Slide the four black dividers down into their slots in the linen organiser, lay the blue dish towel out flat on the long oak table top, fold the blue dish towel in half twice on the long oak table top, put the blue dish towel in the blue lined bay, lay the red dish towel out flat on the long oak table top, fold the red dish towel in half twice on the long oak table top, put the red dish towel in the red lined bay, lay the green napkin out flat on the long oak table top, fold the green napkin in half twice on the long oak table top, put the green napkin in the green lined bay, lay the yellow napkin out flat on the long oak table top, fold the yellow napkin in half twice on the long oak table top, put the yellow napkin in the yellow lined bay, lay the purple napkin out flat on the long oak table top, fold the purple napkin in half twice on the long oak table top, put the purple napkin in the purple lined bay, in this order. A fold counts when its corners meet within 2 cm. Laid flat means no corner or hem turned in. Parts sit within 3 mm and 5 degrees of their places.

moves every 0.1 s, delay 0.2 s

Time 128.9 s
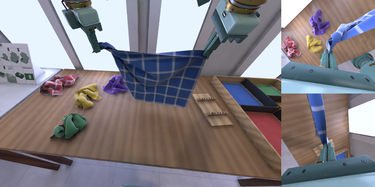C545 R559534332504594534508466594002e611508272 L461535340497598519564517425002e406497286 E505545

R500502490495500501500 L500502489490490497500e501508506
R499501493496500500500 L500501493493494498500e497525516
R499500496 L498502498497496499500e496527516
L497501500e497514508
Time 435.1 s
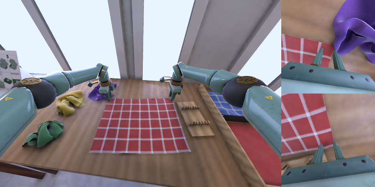C542 R556619368501600499499501600032e577546301 L448620367501600500500500600032e424547301 E500542

R500508499 L500507498
R500508500 L500507499
R500506500 L500505499
R500504499 L499503499
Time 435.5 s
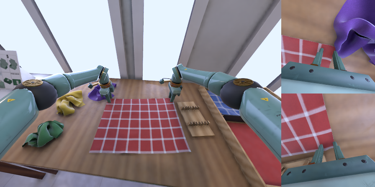C542 R556622368501600499499501600032e576548301 L448622367501600500500500600032e424548301 E500542

L499502499
hold
R500501500
hold
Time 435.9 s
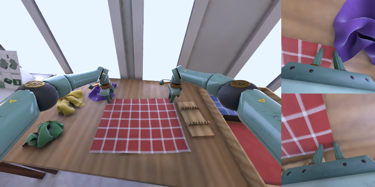C542 R556624368501600500499500600032e576549301 L448624367501600500500500600032e425549301 E500542

hold
R500501499500500500497 L500502500500500501497
R500501499500500500496
R500501500500500500497 L499502499500500500497
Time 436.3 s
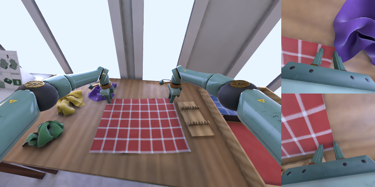C542 R556624368501600500499500600030e576549302 L448624367500600500500500600032e425549301 E500542

hold
R500501500500500500497 L499502500500500500497
hold
R500501500500500500497 L500502500500500500497
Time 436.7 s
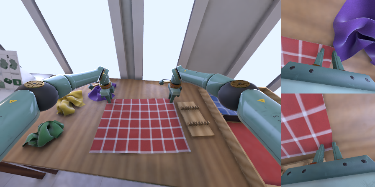C542 R556624368501600500500500600023e576549301 L448624367500600500500500600023e425549301 E500542

hold
R500501499500500500497 L499502499500500500497
hold
R500501500500500500497 L499502500500500500497
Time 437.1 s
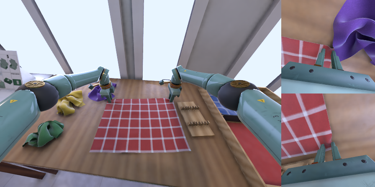C542 R556624368500600500500500600018e576549302 L448624367500600500500500600018e425549301 E500542

hold
R500501500500500500497 L500502500499500500497
hold
L499502499500500500497
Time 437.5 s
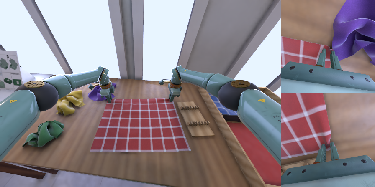C542 R556624368500600500500500600014e576549302 L448624367500600500500500600014e425549301 E500542

hold
L499502500500500500497
R501501499
L499502500500500500497
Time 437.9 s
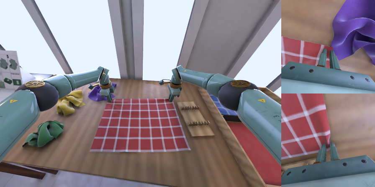C542 R556624368500600500499500600014e576549301 L448624367500600500500500600007e425549301 E500542

hold
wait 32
R501501499499501500493
R501501499499501500493
R500501500500500499493
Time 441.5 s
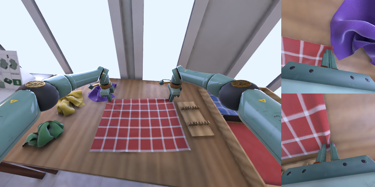C542 R556624368500600500499500600014e576549301 L448624367501600500500500600000e425549301 E500542

hold
hold
R501502499500500500495
hold
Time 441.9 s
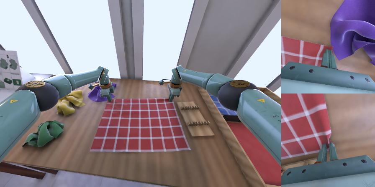C542 R556624368501600500500500600009e576549302 L448624367501600500500500600000e425549301 E500542

hold
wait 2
R501499499 L499500499
R501496498 L499497498
R501490497 L500492496
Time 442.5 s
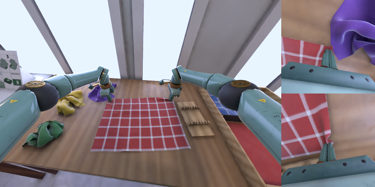C542 R556624368500600500500500600002e576549301 L448624367501600500500500600000e425549301 E500542

R501485494 L501487493
R500484490 L500485490
R500486488 L499485488
R500487488 L499486488
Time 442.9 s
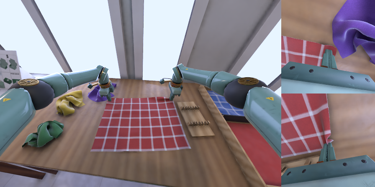C542 R556620367501600500500500600002e580546301 L448621365500600500500500600000e422547300 E500542

R500487489 L500487489
R500491491 L501490491
R500494494 L500494494
R500497497
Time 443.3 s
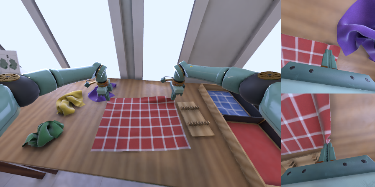C542 R556615362501600500500500600002e587540299 L447615361500600500500500600000e415542298 E500542

L500499499
hold
hold
L501500501500500500534
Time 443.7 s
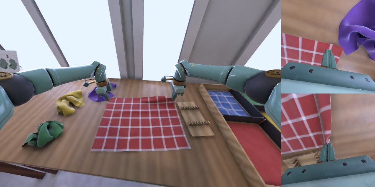C542 R556613361501600500500500600002e589539298 L448613359500600500500500600000e413541298 E500542

L502501502
L502502505
L503503507
L503504508
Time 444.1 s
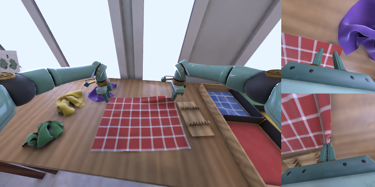C542 R556613361501600500500500600002e589539298 L448614360500600500500500600034e414541298 E500542

L503504508
L503504508500501501500
L503503508
L503504508501501500500
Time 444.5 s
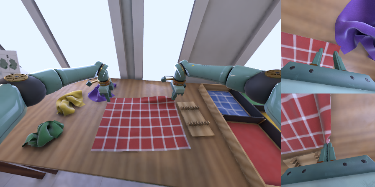C542 R556613361501600500500500600002e589539298 L449616364500600499500501600034e419543300 E500542

L503505507
L502507505
L501508503
L500509502
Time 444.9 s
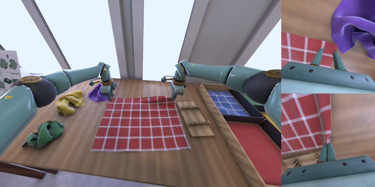C542 R556613361501600500500500600002e589539298 L451618367500600500501500600034e425545301 E500542

L499509502
L500509501
L500509500
L500507500
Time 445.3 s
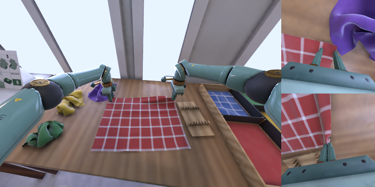C542 R556613361501600500500500600002e589539298 L450622368500600500501500600034e429549301 E500542

L500504500
hold
hold
L500504500500500500497
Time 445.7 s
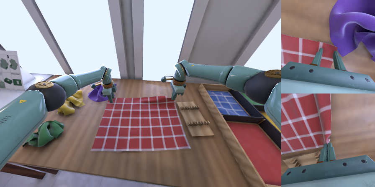C542 R556613361501600500500500600002e588539299 L451624369500600500501500600034e430550302 E500542

hold
L499504500500500500497
hold
L500504499499500500497
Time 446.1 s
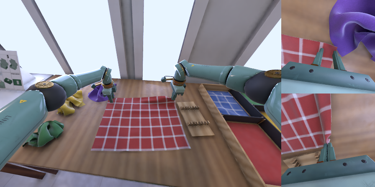C542 R556613361501600500500500600002e588539299 L451624369500600500501500600029e430550302 E500542

hold
L500504499500500500497
hold
L499504499500500500497
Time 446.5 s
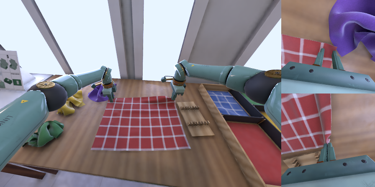C542 R556613361501600500500500600002e588539299 L451624369500600500501500600024e431550302 E500542

hold
L499504499500500500497
hold
L499504499499500500497
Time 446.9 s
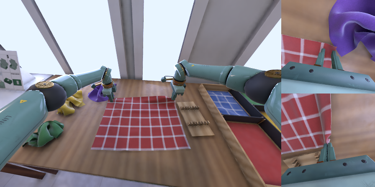C542 R556613361501600500500500600002e588539299 L451624369500600500501500600020e430550302 E500542

hold
L500504500500500500497
hold
L499504499
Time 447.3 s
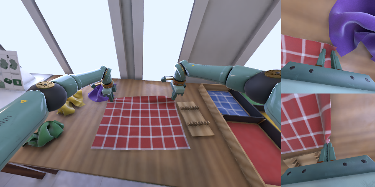C542 R556613361501600500500500600002e588539299 L451624369500600500501500600016e431550302 E500542

L499504499500500501497
hold
hold
hold
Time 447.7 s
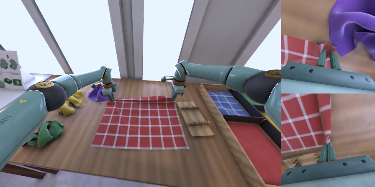C542 R556613361501600500500500600002e588539299 L451624369500600500501500600014e430550302 E500542

L500504499500500500493
L500504499500500500493
L499504500499500500495
L499504499499500500495
hold
